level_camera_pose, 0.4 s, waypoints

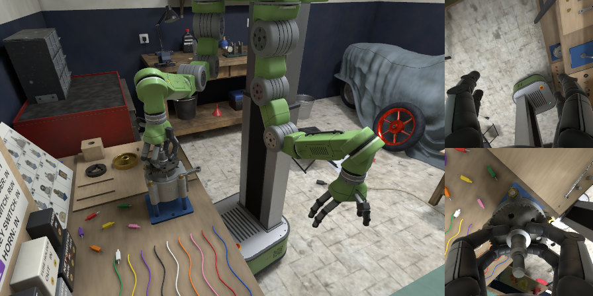R -194 465 671, -1 100 1, 44 -1 90, 23, tips 17 -21 130, 18 18 131, -18 16 130, -18 -17 130. L 340 576 535, 0 100 0, -100 0 -3, 126, tips 18 74 147, 18 -74 147, -18 -74 147, -18 74 147. Base. Camera 645, 0 52 85, 100 1 0
R452616418499600501544499590023t500500500i500500500m500500500r500500500 L585644384500600500400500497126t500500500i500500500m500500500r500500500 B500500500

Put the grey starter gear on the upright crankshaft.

R451616418499600501545499590020
